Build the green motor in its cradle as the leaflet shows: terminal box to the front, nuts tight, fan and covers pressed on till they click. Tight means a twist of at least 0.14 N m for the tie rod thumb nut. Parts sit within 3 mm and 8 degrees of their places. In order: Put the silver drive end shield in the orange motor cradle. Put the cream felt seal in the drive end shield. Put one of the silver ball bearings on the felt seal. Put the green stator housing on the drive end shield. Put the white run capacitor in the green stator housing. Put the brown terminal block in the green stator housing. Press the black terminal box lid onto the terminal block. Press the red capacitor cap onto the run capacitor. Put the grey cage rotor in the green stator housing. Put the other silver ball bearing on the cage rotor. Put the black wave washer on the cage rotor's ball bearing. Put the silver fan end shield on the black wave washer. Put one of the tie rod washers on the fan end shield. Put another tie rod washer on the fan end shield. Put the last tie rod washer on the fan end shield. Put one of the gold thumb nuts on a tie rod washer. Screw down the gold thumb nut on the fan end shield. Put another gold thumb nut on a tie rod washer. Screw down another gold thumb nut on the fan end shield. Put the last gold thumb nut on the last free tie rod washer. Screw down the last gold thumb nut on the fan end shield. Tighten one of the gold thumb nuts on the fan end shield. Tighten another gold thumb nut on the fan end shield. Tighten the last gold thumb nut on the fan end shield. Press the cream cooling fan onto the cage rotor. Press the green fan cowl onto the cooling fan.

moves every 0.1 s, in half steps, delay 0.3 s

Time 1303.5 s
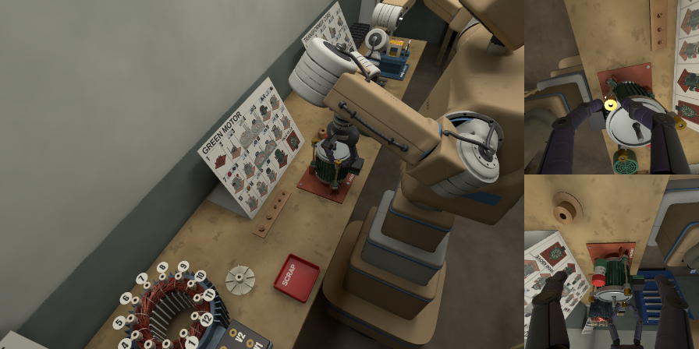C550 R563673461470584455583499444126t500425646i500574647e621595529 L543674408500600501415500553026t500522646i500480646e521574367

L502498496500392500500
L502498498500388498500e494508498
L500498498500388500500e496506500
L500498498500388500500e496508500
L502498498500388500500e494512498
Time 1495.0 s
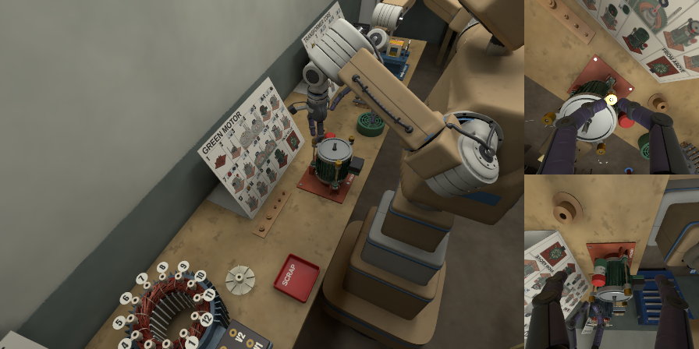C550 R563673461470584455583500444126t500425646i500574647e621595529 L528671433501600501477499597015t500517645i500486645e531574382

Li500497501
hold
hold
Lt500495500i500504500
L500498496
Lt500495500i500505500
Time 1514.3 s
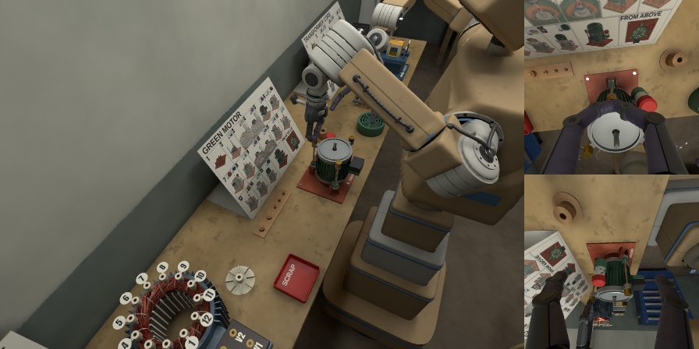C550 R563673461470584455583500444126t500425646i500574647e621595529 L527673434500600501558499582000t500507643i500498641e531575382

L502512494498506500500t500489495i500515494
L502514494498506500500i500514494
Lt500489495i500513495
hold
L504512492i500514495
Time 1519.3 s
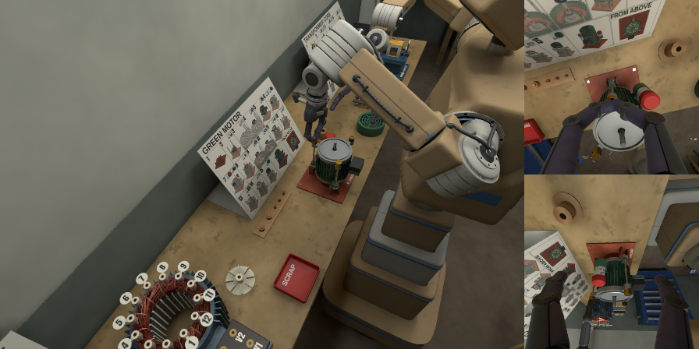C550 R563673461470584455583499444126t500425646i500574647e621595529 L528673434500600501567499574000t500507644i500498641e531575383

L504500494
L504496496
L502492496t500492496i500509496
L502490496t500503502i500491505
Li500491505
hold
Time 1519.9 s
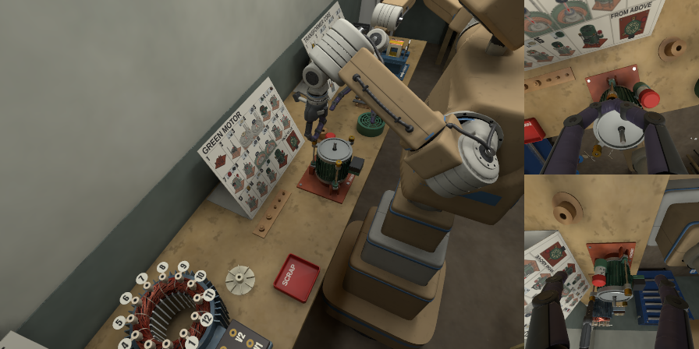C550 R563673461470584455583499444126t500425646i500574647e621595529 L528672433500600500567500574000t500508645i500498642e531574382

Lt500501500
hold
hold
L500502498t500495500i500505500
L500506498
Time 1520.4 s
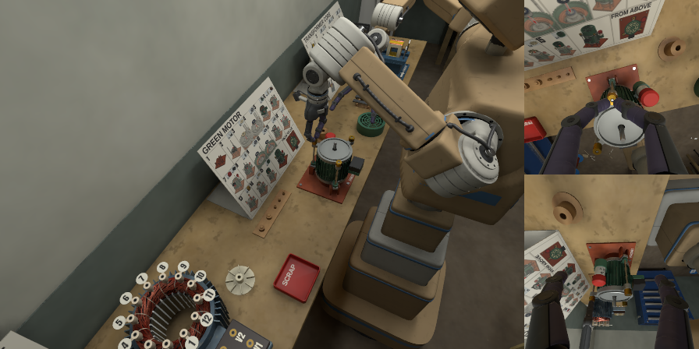C550 R563673461470584455583500444126t500425646i500574647e621595529 L528671433500600500567500574004t500511646i500490647e531573382

L500510498t500495500i500505500
L502510498t500498499i500505498
L502514496t500496498i500508497
L502518496
L502518496
L502520494500502498500
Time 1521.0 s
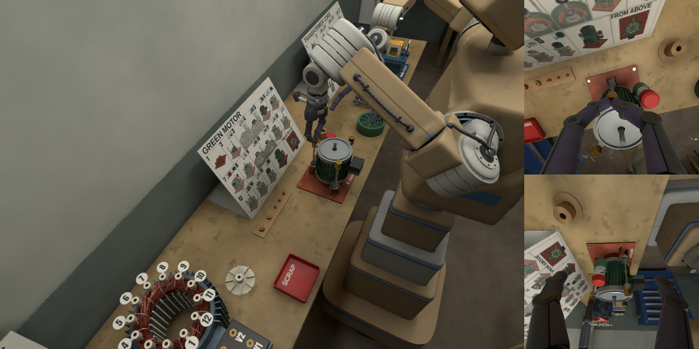C550 R563673461470584455583500444126t500425646i500574647e621595529 L528672433500600500567500574000t500507646i500492647e531574383

L502520494500514498500
L502518494500532498500
L504518494500558498500e496514506
L504518494498580498500e494516504
L504518494498592500500e496514506
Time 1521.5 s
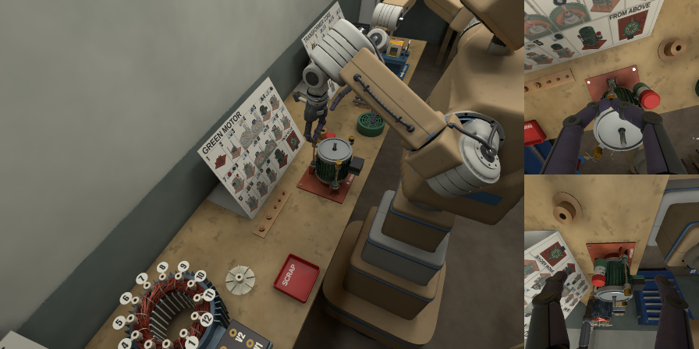C550 R563673461470584455583500444126t500425646i500574647e621595529 L528673434500600500570500571000t500507645i500492647e531575383

L504518494498594500500
L504518492498580498500
L502516490498564498500
L502516488498538498500
L502516488498516498500
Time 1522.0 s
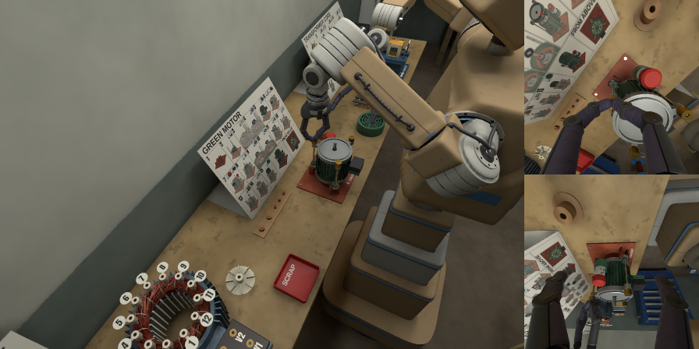C550 R563673461470584455583499444126t500425646i500574647e621595529 L528673434499600500600501506000t500507645i500493646e533573384

hold
hold
hold
hold
hold
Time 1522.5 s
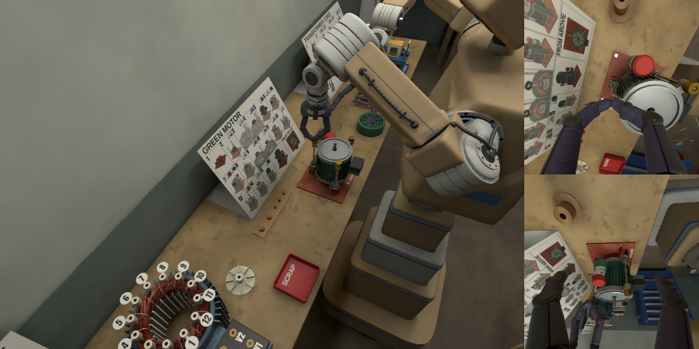C550 R563673461470584455583500444126t500425646i500574647e621595529 L528673434500600501599501483000t500507645i500492646e533573383

hold
hold
hold
hold
hold
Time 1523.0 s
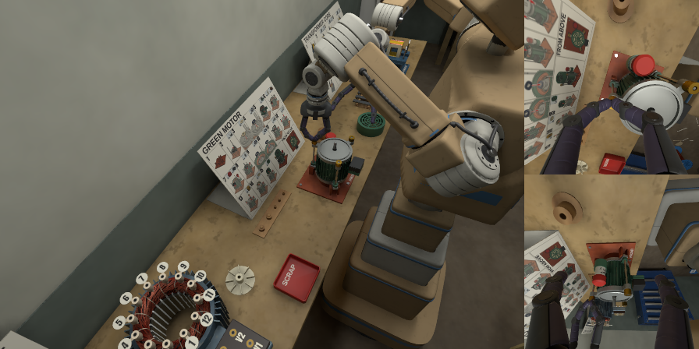C550 R563673461470584455583500444126t500425646i500574647e621595529 L528673434500600501599501483000t500507645i500492646e533573383

hold
hold
L502508490
L502502490t500498500i500505499
L502496490t500503500i500499499
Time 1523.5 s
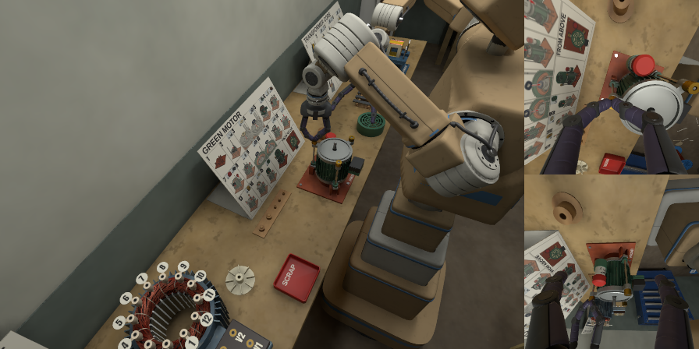C550 R563673461470584455583500444126t500425646i500574647e621595529 L528673434500600501599501483000t500507645i500492646e533573383

L502492490t500507500i500494500
L502494490i500494500
L502490494t500506501
hold
hold
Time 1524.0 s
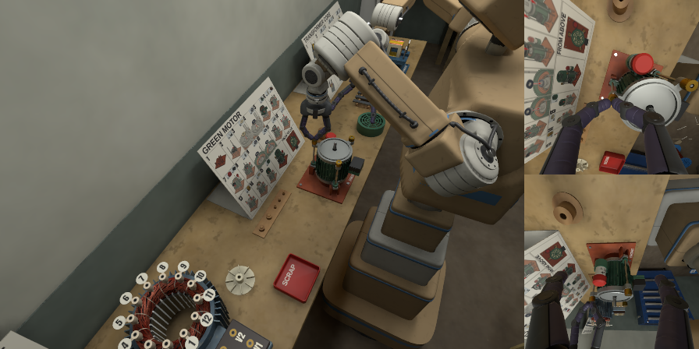C550 R563673461470584455583499444126t500425646i500574647e621595529 L528672433500600500599500483004t500511645i500490646e533572383

hold
hold
L504494498500492500500
L510490500500484500500
L516484502500476500500
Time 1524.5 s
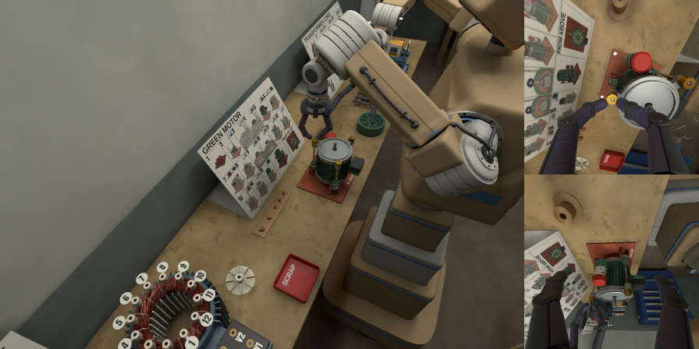C550 R563673461470584455583500444126t500425646i500574647e621595529 L528671433500600500598500483012t500515646i500486647e534571383

L522482502500470500500
L524484502500464500500
L526488504500464500500
L528494506500464500500
L528498506500464500500
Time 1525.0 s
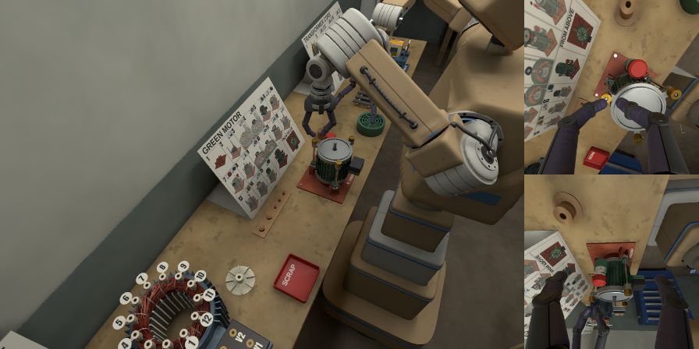C550 R563673461470584455583500444126t500425646i500574647e621595529 L532668434500600499600500505012t500515646i500486647e534570383

L530498506502464500500
L528496506502466500500
L528498506500464500500
L528498504500464500500
L528498504500464500500
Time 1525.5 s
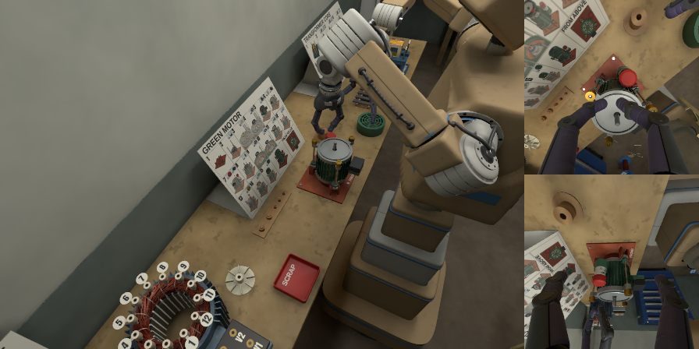C550 R563673461470584455583499444126t500425646i500574647e621595529 L539667437500600500593500537012t500515646i500486647e535571385

L526498504500464500500
L524498502500464500500
L526498498500466500500
L524498494500466500500
L524498492502464500500
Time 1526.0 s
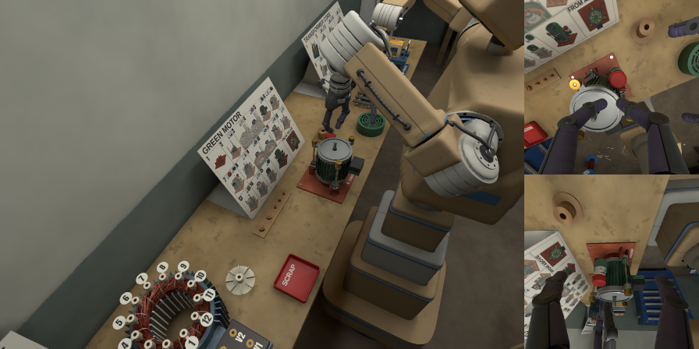C550 R563673461470584455583499444126t500425646i500574647e621595529 L545667438500600500578500563012t500515646i500486647e536573387

L522498490500464500500
L520500490500466498500
L520500490500466498500
L520500490500464500500
L520500490500464500500
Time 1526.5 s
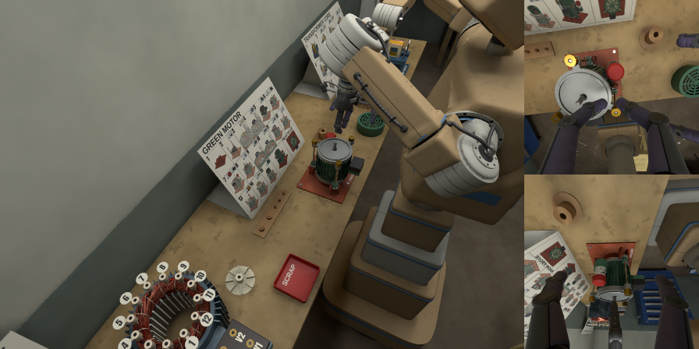C550 R563673461470584455583500444126t500425646i500574647e621595529 L551667437500600500552500586012t500515646i500486647e536575388

L520500488500464500500
L518502488500464500500
L516506490500464500500
L514508492500470500500
L512510492500472500500
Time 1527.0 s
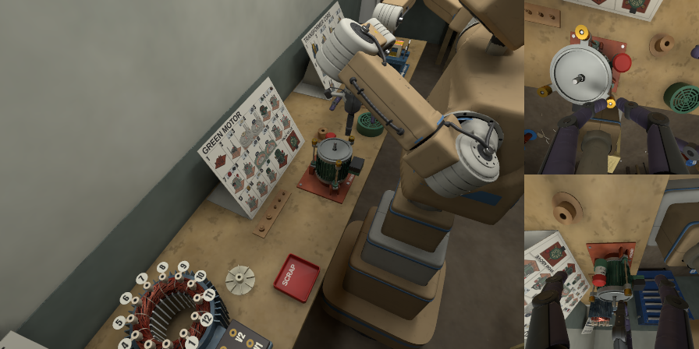C550 R563673461470584455583499444126t500425646i500574647e621595529 L555668435501600500525499597012t500515646i500486647e535577388

L508508494500480500500
L506506494500486500500
L504502496500492500500
L504500496
hold
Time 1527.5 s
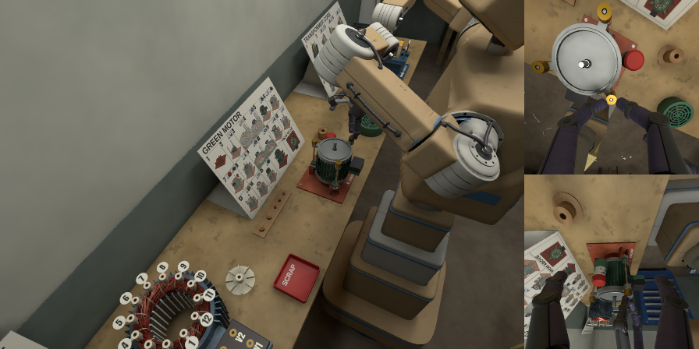C550 R563673461470584455583499444126t500425646i500574647e621595529 L558670434500600500500500600012t500515646i500486647e534580389

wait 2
Lt500495500i500505500
hold
Lt500495500i500505500
Lt500495500i500505500
Lt500495500i500505500
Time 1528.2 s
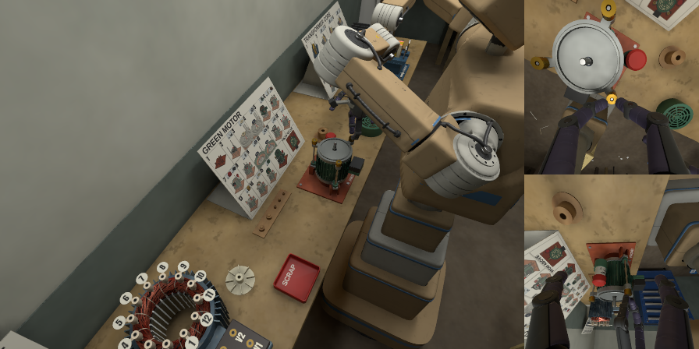C550 R563673461470584455583499444126t500425646i500574647e621595529 L558671434500600500498500600005t500511646i500489647e534580389

Lt500498499i500503499
L500500496t500496498i500506497
Li500507497
L500502498i500506498
L500504498
L502508498
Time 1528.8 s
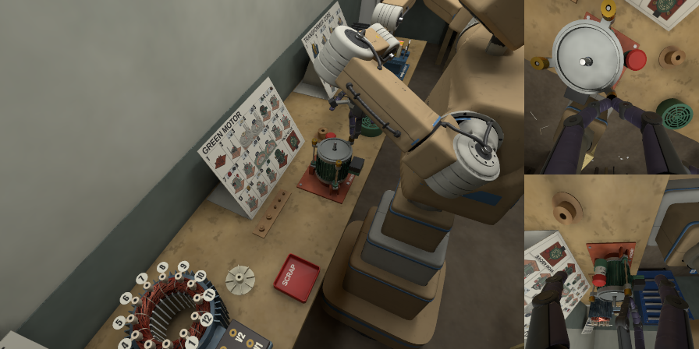C550 R563673461470584455583499444126t500425646i500574647e621595529 L558671434500600500498500600000t500507646i500494646e534580389

L502510496
L502514494
L500516492
L500520490
L500522492
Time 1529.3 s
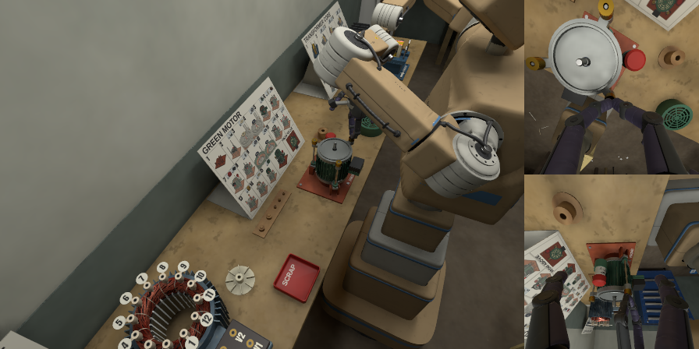C550 R563673461470584455583500444126t500425646i500574647e621595529 L558672435500600501498499600000t500510647i500495646e534581390

L500522492500508500500
L500520492498524500500
L500520492498546502500
L498518494498568502500e510494506
L498518496500580500500e510490504
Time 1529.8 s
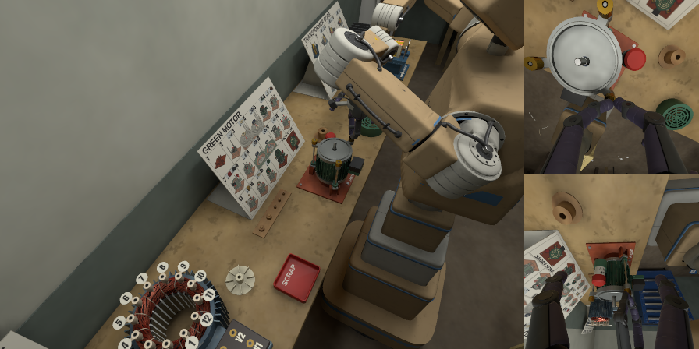C550 R563673461470584455583500444126t500425646i500574647e621595529 L558673434501600501502499600000t500509646i500496644e534581390

L496518496500586500500
L498518496500582502500
L498518496498568502500e502510506
L496518494498548502500e494520506
hold
